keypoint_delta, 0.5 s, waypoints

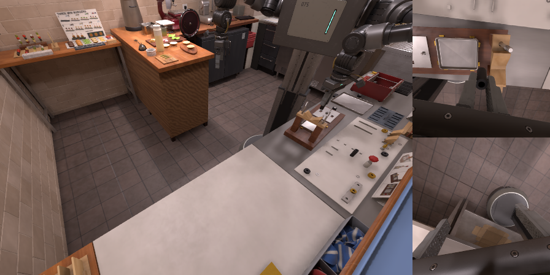R 78 394 1006, 0 100 0, 23 0 97, 110. L 589 479 724, 1 100 0, -88 0 -48, 17. Base. Camera 1580, 0 71 70, 100 0 0

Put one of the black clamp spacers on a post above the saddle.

R500500500 L425461531514500509486500493 B500500500
